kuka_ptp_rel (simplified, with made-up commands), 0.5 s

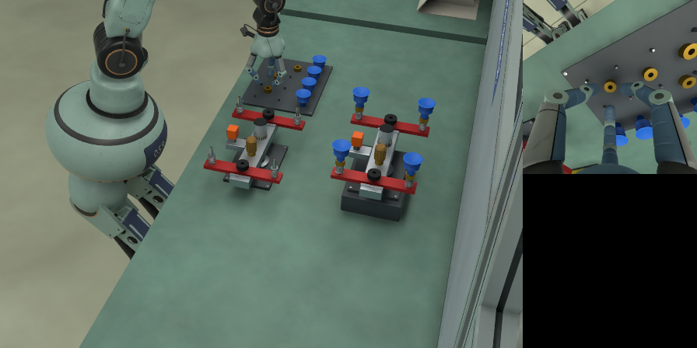R joints -32 10 124 -8 38 5, 305 203 54, 0 0 -100, 83 55 0, 36, tips 0 -26 146, 23 13 146, -23 13 146. Torso joints 230. Base. Camera 808 -1449 1230, -23 71 -66, 96 30 -1

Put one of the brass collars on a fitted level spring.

PTP_REL {A1 -0.01, A2 2.30, A3 0.82, A4 -0.63, A5 -3.08, A6 0.80}
GRIP(36.4)
